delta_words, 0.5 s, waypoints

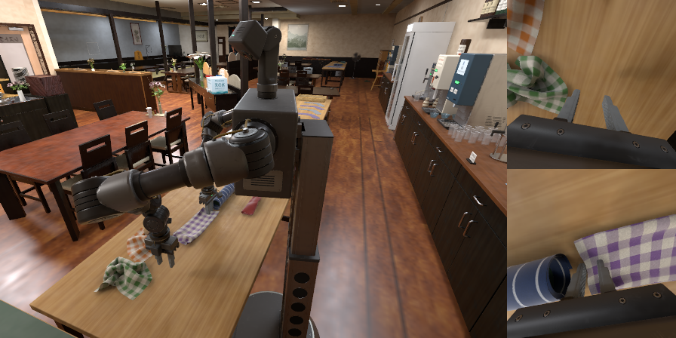R -235 827 1130, 0 100 0, -38 0 -92, 21. L -331 753 699, 0 100 0, 96 0 -27, 42. Base. Camera 841, 0 45 89, 100 0 0

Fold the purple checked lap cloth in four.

R left 2 down 2 near 5 close 11 L left 1 tipaway 0 B500500500
